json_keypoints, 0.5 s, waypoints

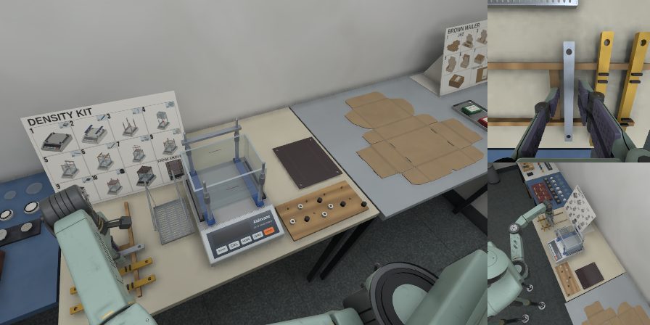R 740 361 853, 0 0 -100, -97 26 0, 30. Base. Camera 325 251 1542, 50 -41 -76, -62 -79 1
{"arm": {"points": [740.7, 360.7, 972.6, 764.5, 354.2, 852.5, 715.9, 367.2, 852.7]}, "base": [0.0, 0.0, 0.000]}

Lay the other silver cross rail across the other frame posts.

{"arm": {"points": [740.0, 360.7, 972.6, 749.4, 358.1, 852.6, 729.7, 363.3, 852.7]}}
